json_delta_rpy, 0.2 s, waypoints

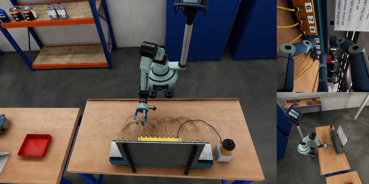R 552 -150 137, 98 -8 -20, 12 -56 82, 32, tips 0 -25 147, 20 12 147, -20 12 146. Base. Camera 1204 -18 1310, -62 -11 -78, -6 99 -10

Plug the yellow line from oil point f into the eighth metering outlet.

{"arm": {"position": {"x": -26.8, "y": -11.4, "z": 21.1}, "rotation": {"roll": 7.4, "pitch": 4.2, "yaw": -1.0}, "grip": 0.34, "thumb": {"thumb_x": 0.0, "thumb_y": -10.3, "thumb_z": 0.0}, "index": {"index_x": 9.6, "index_y": 5.8, "index_z": 0.0}, "middle": {"middle_x": -9.6, "middle_y": 5.3, "middle_z": 0.0}}}
